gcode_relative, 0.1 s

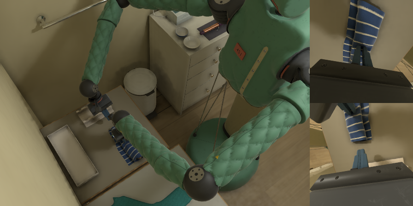R 686 -304 859, -16 41 -90, 98 1 -18, 0. L 672 -162 829, 0 0 -100, -100 0 0, 7. Base. Camera 908 455 2224, -29 -44 -85, -84 55 0

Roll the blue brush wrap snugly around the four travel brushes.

T1 G91 G1 X0.0 Y0.0 Z0.0 A0.0 B0.0 C0.0 S4.5
T2 G91 G1 X2.3 Y-0.1 Z0.2 A0.0 B0.0 C0.0 S8.7
